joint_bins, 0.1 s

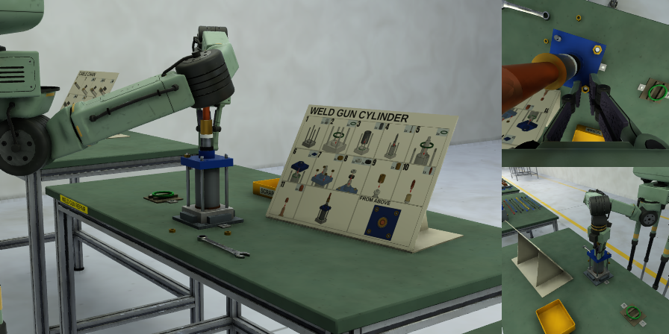R joints 36 108 -78 93 -68 108 -133, 694 97 180, -11 -11 -99, -26 96 -7, 13. Torso joints 569. Base. Camera -196 -1355 408, 56 81 -17, 82 -57 0

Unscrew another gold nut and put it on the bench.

126 129 130 128 128 129 124 21 128 128 128 128
